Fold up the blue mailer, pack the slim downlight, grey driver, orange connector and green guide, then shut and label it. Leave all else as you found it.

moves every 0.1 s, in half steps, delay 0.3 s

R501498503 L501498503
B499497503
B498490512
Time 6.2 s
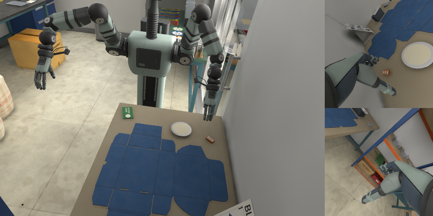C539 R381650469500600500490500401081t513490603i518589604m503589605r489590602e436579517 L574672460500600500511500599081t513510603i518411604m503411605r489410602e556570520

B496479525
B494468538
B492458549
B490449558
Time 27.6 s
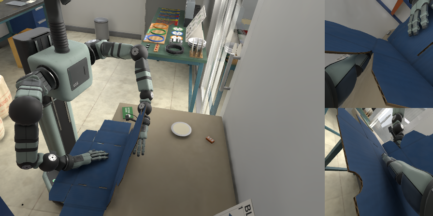C539 R441713399528595517580467551026t547587563i522621581m503630584r485622581e410615377 L492699415499591458502542591023t545412562i523380582m504371586r486378582e483621509

L449504517527500497500t506503500
Ri501494506m501492509 L462502522523500497500
Rm501492508 L473498524520502497500t507503501
Rm501493507 L483496518517502498500t507504501
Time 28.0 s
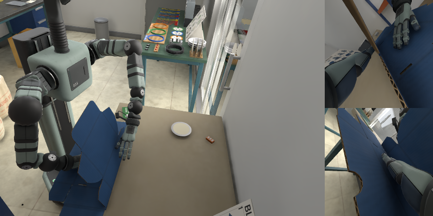C539 R441713399528594517579467551026t547587563i523621581m504630584r485622582e410615377 L477699415498598480508520598024t546412562i523380582m504371586r486378582e475610501

Ri500493507m501492508 L491498511t506503501
Rm500491509 Lt505502501
Lt508503500
Lt506503500
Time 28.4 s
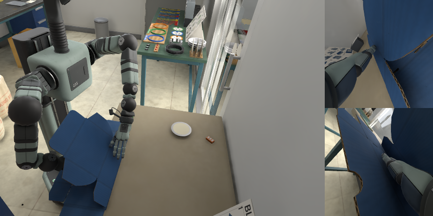C539 R441713399528594517580467551026t547587563i523621581m504630585r485622582e410615377 L473699419499600492508508599025t547413562i523380582m504371586r486378582e471606499

L496502502
Rm501491509 L496504502t506503501
L496506502t505502501
Rm501490509r500496504 L496508502t506503501
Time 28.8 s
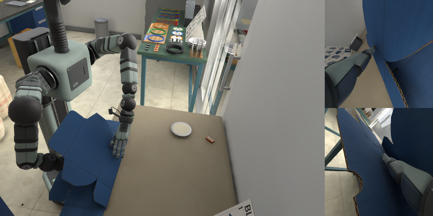C539 R441713399528594517579467551025t547587563i523620582m504629585r485622582e410615377 L473698419499600493508507599024t546412562i523380582m504371586r486378582e471605499

Ri500493506 L496508502
Rr500496503 L496508502
R500500500500500500500i500494506m500490510 L499498502t505503502
Ri500493507r500497503 Lt508504502
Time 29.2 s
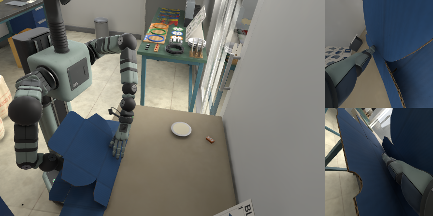C539 R441713400528594517579467551025t547587563i523620582m504629585r485622582e410615377 L472699419499600493508508599024t546412562i523380582m504371586r486378582e471605499

R497502501i500494506m500490509
Ri499496504m499493507r500502499 Lt506503501
Ri499497503r500503498
Ri499498502m499494505r500502497 Lt505503501
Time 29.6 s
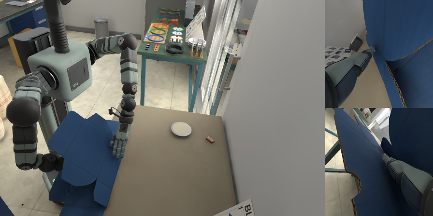C539 R442712400531593519579464550022t547587563i523617585m505626589r485619585e408615376 L473699419499600493508507599025t547413562i523380582m504371586r486378582e471605499

Ri499498501m499495505
Ri499499501m499496504
Ri499499501m499496504r500499500 Lt505503501
Ri499499501m499497503r500501499
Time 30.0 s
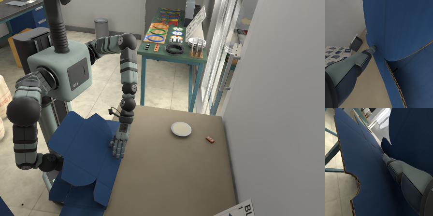C539 R442712400530593518579465551022t547587563i523617585m504626589r485622582e409615376 L473699419499600493508507599025t547413563i523380582m504371586r486378582e471605499

Ri499500501r500502497
Ri499500500m499498503 Lt504502501
Ri500501499m499498502r500502497
Rr500502497
Ri500501499r500502496 Lt504502500
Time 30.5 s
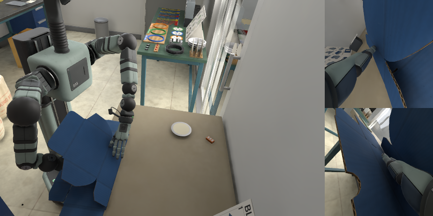C539 R442712400530594518579465551023t547587563i522619584m504627588r485620584e409615376 L472699419499600493509507599025t547413563i523380582m504371586r486378582e471605499

Ri500501499r500503496
Rm499498501
Ri500501499r500503496
Rm499499501
Rm499499500r500502498
hold
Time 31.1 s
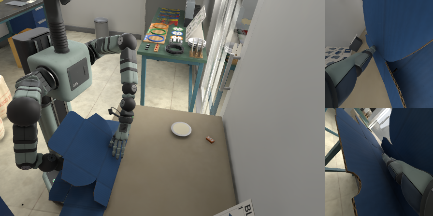C539 R441713400530594518579465551025t547587563i522621581m504627588r486621583e409615376 L472699419499600493509507599025t546413562i523380582m504371586r486378582e471605499

Rm499499500r500502498 Lt502501501
Rm499499499r499502497
Rm499499499 Lt500500501
Rm499500498 Lt499500501
Rm500501497 Lt498500501
Rm500502496r500502498 Lt498500501
Rm500502495 Lt498500501
Rm500503494 Lt498500501
Rm500503493 Lt497500501
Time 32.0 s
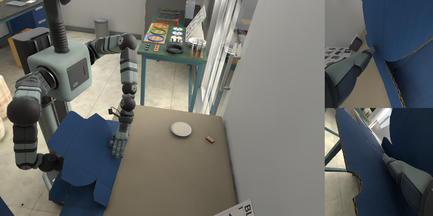C539 R441713400529594518579466551025t547587563i522621581m504628586r485622582e409615376 L472699419499600493509507599024t545412562i523380582m504371586r486378582e471605499

Rm499500500r500499501
Rm500498503
Rm500498504
Rm500498504r500499501
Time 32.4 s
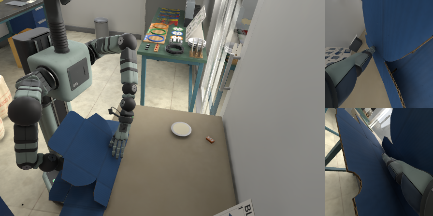C539 R441713400529594517579467551027t547587563i522621581m503632580r485623580e409615377 L472699419499600492509508599024t544412562i523380582m504371586r486378582e471605499

hold
Rm500499501 Lt498500502
Ri501499500m500499502
Ri500499501 Lt497500502
